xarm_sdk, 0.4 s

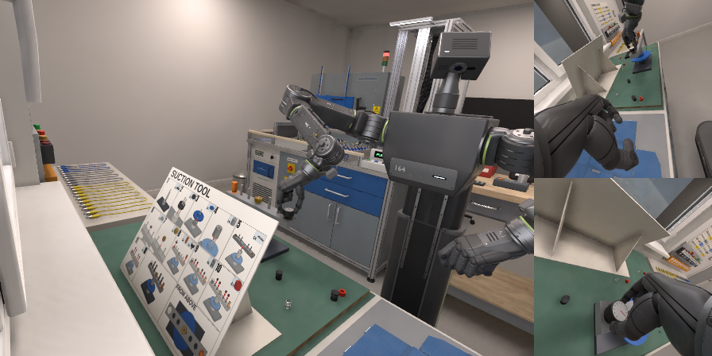R 501 -199 979, 0 0 -100, 78 -62 0, 16, tips 10 19 104, 12 58 105, 5 37 53, -8 34 48, -18 34 43. L 440 210 982, -21 -15 -96, -57 82 0, 17, tips 14 -19 90, 14 -60 92, 5 -37 62, -8 -34 55, -18 -33 50. Base. Camera 1056 289 1273, -66 -70 -27, -74 67 8
right.set_servo_cartesian([501.4, -198.8, 978.5, -179.9, -0.2, 51.7])
right.set_gripper_position(171)
right.move_thumb(10.4, 18.6, 104.3)
right.move_index(12.4, 57.7, 105.4)
right.move_middle(5.5, 37.0, 52.9)
right.move_ring(-8.4, 33.8, 47.9)
right.move_little(-18.1, 33.7, 43.4)
left.set_servo_cartesian([440.3, 210.2, 982.3, -179.8, -15.2, -145.0])
left.set_gripper_position(177)
left.move_thumb(14.1, -19.0, 90.5)
left.move_index(13.9, -60.1, 91.6)
left.move_middle(5.4, -36.6, 61.9)
left.move_ring(-8.4, -33.8, 55.1)
left.move_little(-17.6, -33.0, 50.0)
base.move(0.0, 0.0, 0.0)

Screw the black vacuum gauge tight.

right.set_servo_cartesian([502.2, -197.1, 979.6, -179.8, -0.1, 51.8])
right.set_gripper_position(214)
right.move_thumb(10.8, 15.8, 104.4)
right.move_index(13.5, 61.3, 105.7)
right.move_middle(5.5, 36.8, 53.1)
right.move_ring(-8.6, 34.3, 48.0)
right.move_little(-18.1, 32.8, 43.5)
left.set_servo_cartesian([440.5, 210.8, 982.0, -179.8, -15.2, -145.0])
left.set_gripper_position(182)
left.move_thumb(13.3, -18.5, 90.5)
left.move_middle(5.4, -36.7, 61.5)
left.move_ring(-8.4, -33.8, 55.0)
left.move_little(-17.8, -33.0, 49.7)
base.move(0.1, 0.0, 0.0)
